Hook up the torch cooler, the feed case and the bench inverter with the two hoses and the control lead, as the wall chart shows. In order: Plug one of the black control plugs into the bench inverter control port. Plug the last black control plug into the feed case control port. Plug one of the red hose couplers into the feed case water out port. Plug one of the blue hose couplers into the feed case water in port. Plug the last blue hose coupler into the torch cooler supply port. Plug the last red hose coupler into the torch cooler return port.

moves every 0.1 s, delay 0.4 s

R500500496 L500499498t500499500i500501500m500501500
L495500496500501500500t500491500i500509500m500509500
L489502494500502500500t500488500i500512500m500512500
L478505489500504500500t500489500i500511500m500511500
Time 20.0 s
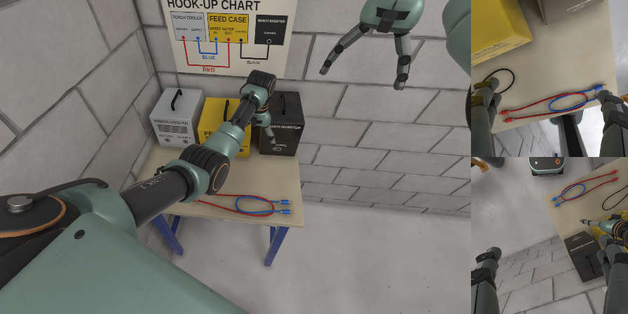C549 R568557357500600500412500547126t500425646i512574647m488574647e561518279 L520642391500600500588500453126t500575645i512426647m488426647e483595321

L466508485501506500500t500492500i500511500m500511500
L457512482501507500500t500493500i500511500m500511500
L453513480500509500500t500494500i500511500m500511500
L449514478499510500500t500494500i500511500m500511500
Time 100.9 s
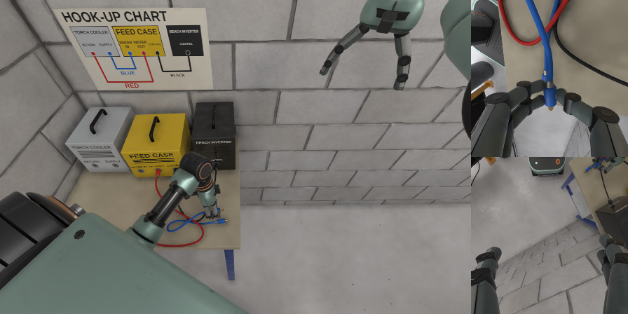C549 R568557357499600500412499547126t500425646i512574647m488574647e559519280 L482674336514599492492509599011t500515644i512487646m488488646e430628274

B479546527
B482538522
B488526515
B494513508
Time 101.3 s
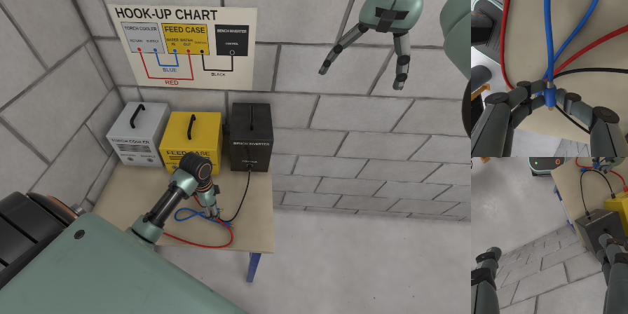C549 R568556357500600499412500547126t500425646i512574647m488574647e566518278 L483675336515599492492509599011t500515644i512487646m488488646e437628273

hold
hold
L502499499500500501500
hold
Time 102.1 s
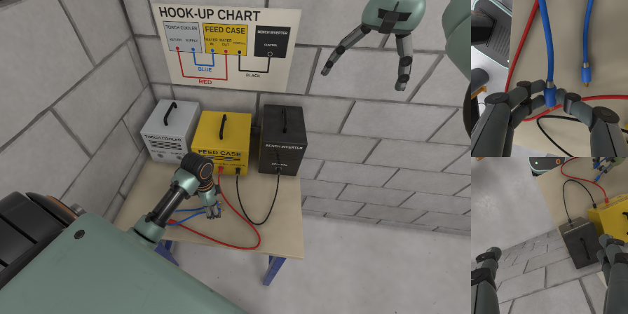C549 R569557357499600499412500547126t500425646i512574647m488574647e561519280 L483674336514599492492509599011t500515644i512487646m488488646e432628274

hold
hold
R499499497
hold
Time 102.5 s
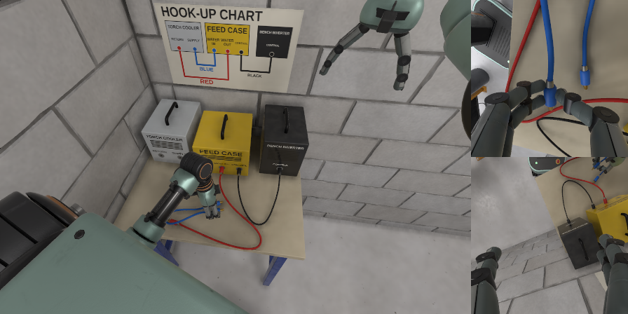C549 R568557357500600500412500547126t500425646i512574647m488574647e562519280 L483675336515599492492509599011t500515644i512487646m488488646e433628274

hold
hold
L496499506500495500500
L491499515501489500500
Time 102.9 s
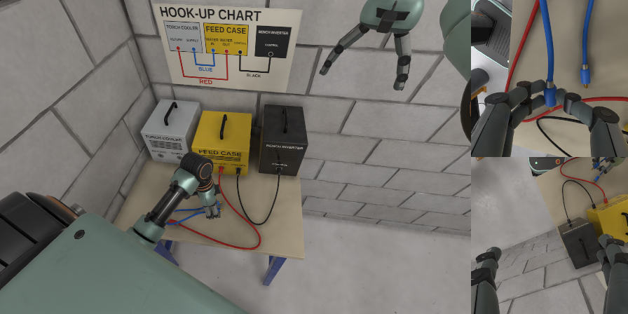C549 R568557357500600500412500547126t500425646i512574647m488574647e561519280 L483674336515599492492509599011t500515644i512487646m488488646e433628274

L485500526502482500500
L480501534502476500500
L476500537502472501500
L473500537502470501500
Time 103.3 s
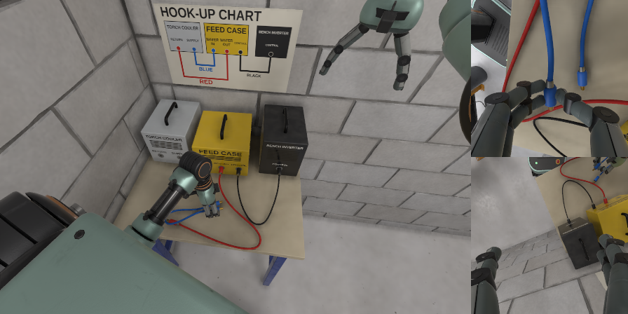C549 R568557357500600500412500547126t500425646i512574647m488574647e561519280 L482675339515599493487509599011t500515644i512487646m488488646e432628275

L472501535502470501500
L471501531502470501500t500480491i500517492m500516493
L468501530502469501500t500481492i500516493m500515494
L465501528502470501500
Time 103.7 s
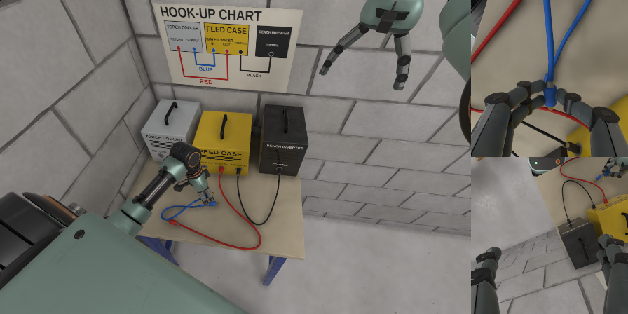C549 R568557357500600499412500547126t500425646i512574647m488574647e562519280 L473675354515599501451507587011t500515644i512487646m488488646e424623283

L460501527502473502500
L458501526502477502500
L460501526501482502500
L466502526501488502500
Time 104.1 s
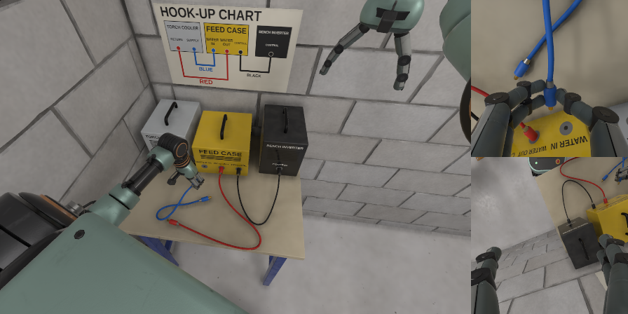C549 R568557357500600500412500547126t500425646i512574647m488574647e561519280 L461676367512599509420505560011t500515644i512487646m488488646e417618291

L481503526501494502500t500480490i500517492m500516493
L494503525501497501500t500477489i500519491m500518492
L501502520t500475487i500521490m500520491
L503501514t500474486i500522489m500521490
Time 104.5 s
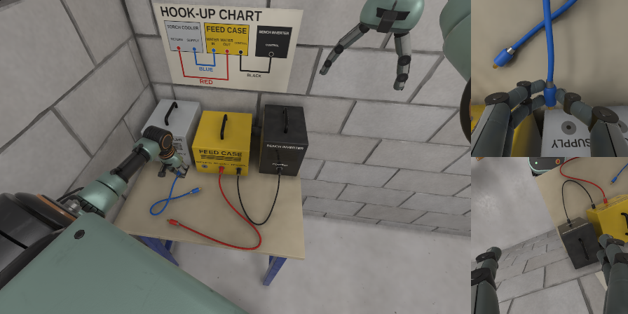C549 R568557357500600500412500547126t500425646i512574647m488574647e562519280 L441678381505599514404501527011t500515645i512487646m488488646e412611297

L502500507t500476488i500520490m500519491
Lt500482492i500516493m500515494
hold
hold
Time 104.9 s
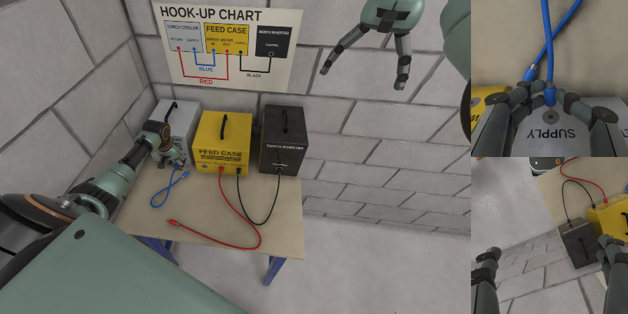C549 R568557357500600499412500547126t500425646i512574647m488574647e562519280 L437680391504599514403500523010t500515645i512487646m488488646e418610304

hold
hold
hold
L500498498
